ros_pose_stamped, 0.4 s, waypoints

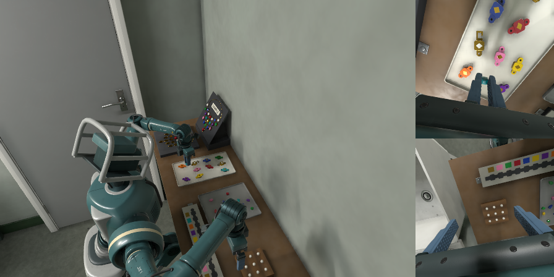R 353 -326 237, 0 0 -100, 0 100 0, 110. L 350 315 66, 1 -1 -100, 24 -97 1, 13. Base. Camera 157 -792 1124, 21 75 -63, 95 -31 -5
right_pose: {position: {x: 0.3532, y: -0.3256, z: 0.2368}, orientation: {x: 0.000, y: 1.000, z: 0.001, w: 0.000}}
right_gripper: {position: 0.1100}
left_pose: {position: {x: 0.3498, y: 0.3154, z: 0.0663}, orientation: {x: 0.992, y: 0.123, z: 0.003, w: 0.005}}
left_gripper: {position: 0.0129}
base: {forward: 0.0000, left: 0.0000, turn_left: 0.000}

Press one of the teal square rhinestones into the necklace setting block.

right_pose: {position: {x: 0.3532, y: -0.3256, z: 0.2368}, orientation: {x: 0.000, y: 1.000, z: 0.000, w: 0.000}}
left_pose: {position: {x: 0.3369, y: 0.4679, z: 0.0660}, orientation: {x: 0.998, y: 0.062, z: 0.004, w: 0.000}}
left_gripper: {position: 0.0003}
base: {forward: -0.0001, left: 0.0002, turn_left: 0.000}
